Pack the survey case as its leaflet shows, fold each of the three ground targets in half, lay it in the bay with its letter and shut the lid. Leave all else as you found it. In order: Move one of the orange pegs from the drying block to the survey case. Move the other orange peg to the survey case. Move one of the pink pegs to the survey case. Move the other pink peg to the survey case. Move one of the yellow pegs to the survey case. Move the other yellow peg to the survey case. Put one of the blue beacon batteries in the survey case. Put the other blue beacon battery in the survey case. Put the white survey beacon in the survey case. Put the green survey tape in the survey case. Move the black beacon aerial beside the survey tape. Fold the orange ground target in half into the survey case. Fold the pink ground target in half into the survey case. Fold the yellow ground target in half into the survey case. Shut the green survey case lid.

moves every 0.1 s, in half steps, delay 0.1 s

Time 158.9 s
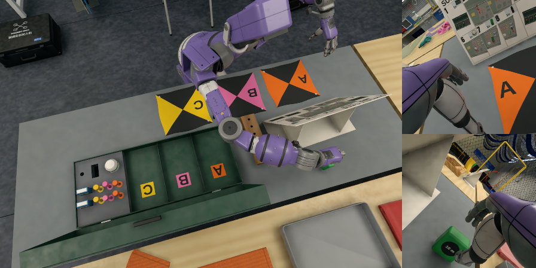C568 R630730312539592497589463528057t515511624i524583625m506583625r490540567e524703336 L644717455500600500450500586096t515512623i521394624m504394625r487393622e604692541

R502500501
hold
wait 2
R502506501
R504512500
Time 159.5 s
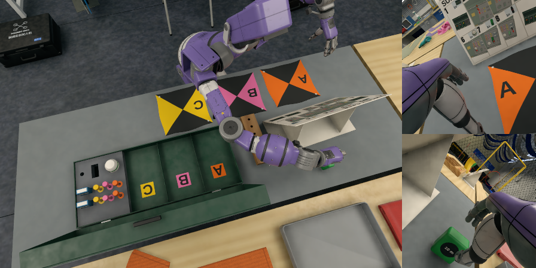C568 R630730313539592497589463528057t515511624i524583625m506583625r490540567e525703337 L644717455500600500450500586096t515512623i521394624m504394625r487393622e604692541

R512520503
R515526505
R514530504
R510530502
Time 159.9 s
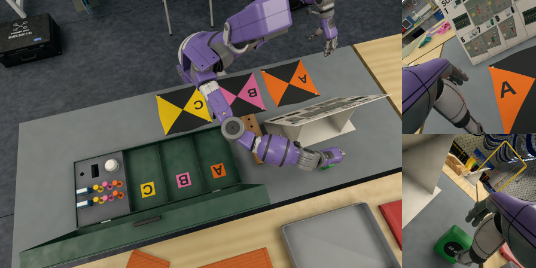C568 R633735313539592497589463528057t515511624i524583625m506583625r490540567e528706338 L644717455500600500449500586096t515512623i521394624m504394625r487393622e604692541

R506526501
R504518500
R502508501
hold
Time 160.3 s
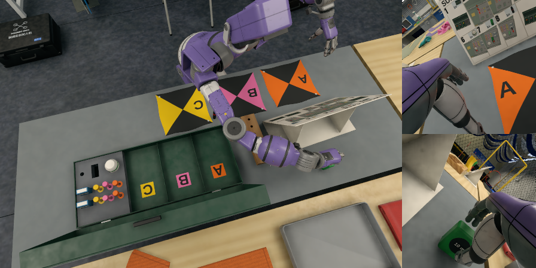C568 R634739313539592497589463528057t515511624i524583625m506583625r490540567e529708339 L644717455500600500450500586096t515512623i521394624m504394625r487393622e604692541

hold
Rt500503500i500497500m501497500
Rt500505500i500495500m501495500
Rt500505500i500495500m500495500
Rt500504500i500495500m500495500
